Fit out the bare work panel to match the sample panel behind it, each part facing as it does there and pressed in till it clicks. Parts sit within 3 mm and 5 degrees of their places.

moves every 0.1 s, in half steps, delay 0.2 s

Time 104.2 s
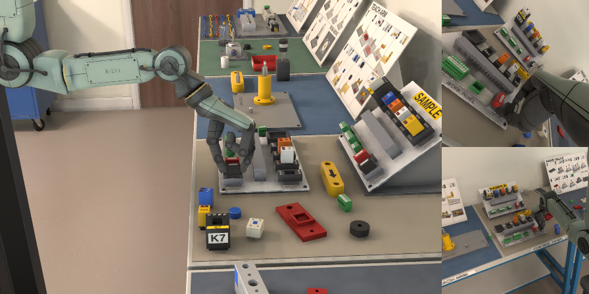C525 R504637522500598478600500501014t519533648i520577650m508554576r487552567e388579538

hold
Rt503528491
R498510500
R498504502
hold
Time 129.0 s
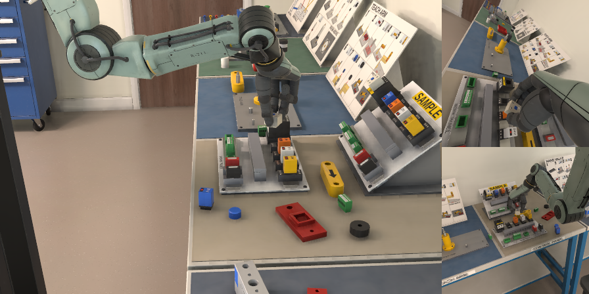C525 R528618552501600499544501590022t519535648i530576649m509576649r487551568e433573532

R521510594502450500500
R515510572502462500500
R510510548502476500500
R506512526502486500500
R502510512
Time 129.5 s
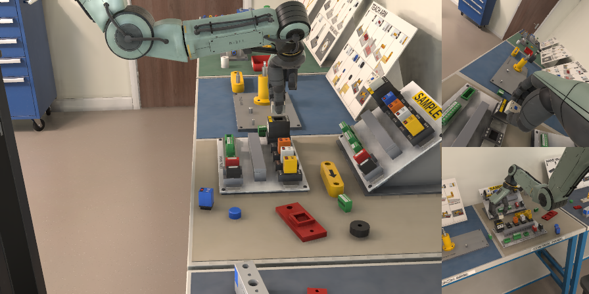C525 R533621576501600499501501600022t519535648i530576649m509576649r487551568e451565539

R500508502500498500500
R500506500
hold
hold
hold
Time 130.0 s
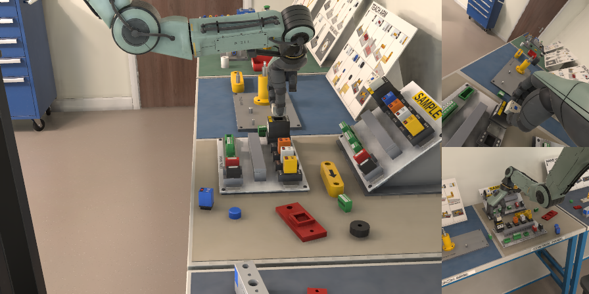C525 R533623578501600500497500600022t519535648i530576649m509576649r487551568e454563541

R500504500502502496500
R498510500
R496512500
R498512500500500498500
R500516500
R502518500
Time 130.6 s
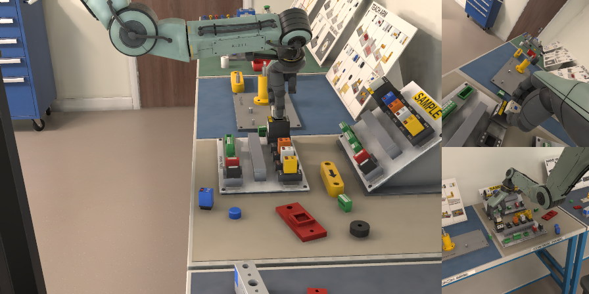C525 R533625578503600501498500600022t519535648i530576649m509576649r487551568e453564541

R502514500
R500512500
hold
hold
R500508500
